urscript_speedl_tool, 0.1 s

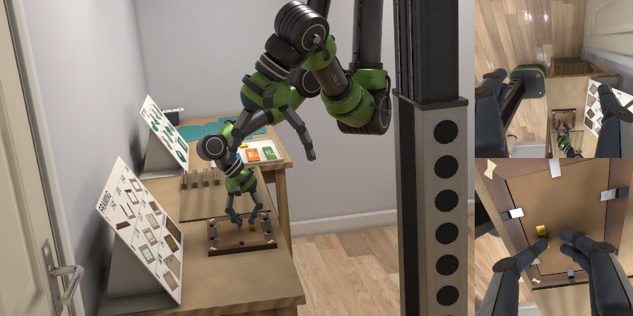R -47 656 1614, 0 100 0, -100 0 4, 16, tips 0 -17 146, 12 16 147, -12 16 147. L 28 311 1071, -2 100 -2, -100 -2 8, 126, tips 0 75 145, 12 -74 147, -12 -74 147. Base. Camera 1502, -3 28 96, 99 11 0

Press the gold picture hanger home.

speedl(in_tool([0.001, -0.004, -0.021, 0.00, 0.00, 0.00]), a=5) # right
rq_move(223) # right
set_thumb([0.000, 0.002, -0.013]) # right
set_index([0.000, 0.000, 0.000]) # right
set_middle([0.000, 0.000, 0.000]) # right
speedl(in_tool([0.000, 0.000, 0.000, 0.00, 0.00, 0.00]), a=5) # left
rq_move(0) # left
set_thumb([0.000, 0.000, 0.000]) # left
set_index([0.000, 0.000, 0.000]) # left
set_middle([0.000, 0.000, 0.000]) # left
set_base([0.000, 0.000, 0.00])
